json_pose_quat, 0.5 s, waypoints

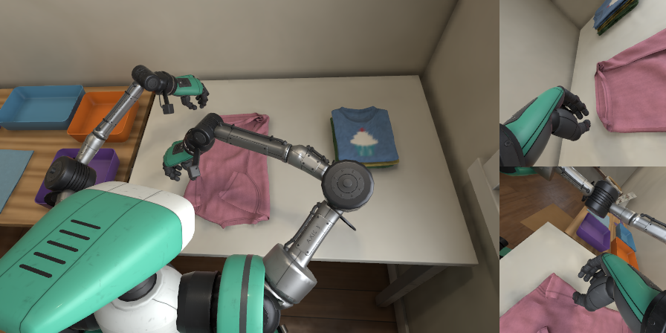R 455 4 891, -1 0 -100, 5 100 0, 30, tips 15 25 125, 21 69 125, 4 69 125, -12 69 122, -28 71 109. L 728 11 889, 21 6 -98, -48 87 -5, 7, tips 15 -36 123, 21 -58 125, 4 -59 125, -13 -58 122, -27 -60 109. Base. Camera 8 -277 1642, 54 11 -84, 7 -99 -9
{"right": {"position": [0.455, 0.004, 0.891], "rotation": [0.003, -0.026, -1.000, 0.000], "gripper": 0.030, "thumb": [0.015, 0.025, 0.125], "index": [0.021, 0.069, 0.125], "middle": [0.004, 0.069, 0.125], "ring": [-0.012, 0.069, 0.122], "little": [-0.028, 0.071, 0.109]}, "left": {"position": [0.728, 0.011, 0.889], "rotation": [0.108, -0.250, 0.962, 0.003], "gripper": 0.007, "thumb": [0.015, -0.036, 0.123], "index": [0.021, -0.058, 0.125], "middle": [0.004, -0.059, 0.125], "ring": [-0.013, -0.058, 0.122], "little": [-0.027, -0.060, 0.109]}, "base": [0.000, 0.000, 0.000]}

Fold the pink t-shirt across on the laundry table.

{"right": {"position": [0.433, 0.007, 0.879], "rotation": [0.002, -0.011, -1.000, 0.000], "thumb": [0.015, 0.024, 0.125], "index": [0.021, 0.070, 0.126], "ring": [-0.013, 0.068, 0.122], "little": [-0.028, 0.071, 0.110]}, "left": {"position": [0.717, 0.004, 0.885], "rotation": [0.106, -0.387, 0.916, -0.012], "gripper": 0.000, "thumb": [0.016, -0.043, 0.122], "index": [0.021, -0.054, 0.124], "middle": [0.004, -0.057, 0.124], "ring": [-0.012, -0.057, 0.122], "little": [-0.028, -0.059, 0.109]}}
